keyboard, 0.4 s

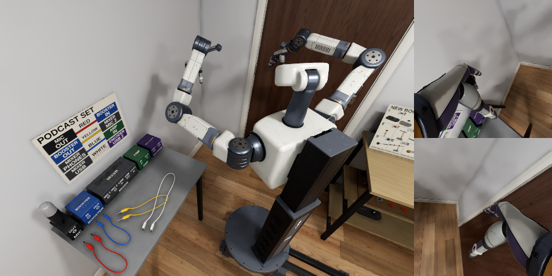R 427 487 1164, 0 100 0, -45 0 89, 96, tips 15 -12 123, 21 106 124, 4 106 125, -13 107 122, -28 104 102. L -58 476 1019, 0 100 0, 45 0 -89, 72, tips 15 12 123, 15 -106 124, 6 -43 76, -10 -39 70, -22 -39 62. Base. Camera 939, 0 68 74, 100 0 0

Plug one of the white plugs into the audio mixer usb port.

L> a8 f15 s24 e5 l1 x26 thumb 0 -18 2 index 0 20 1 ring 0 -1 -2
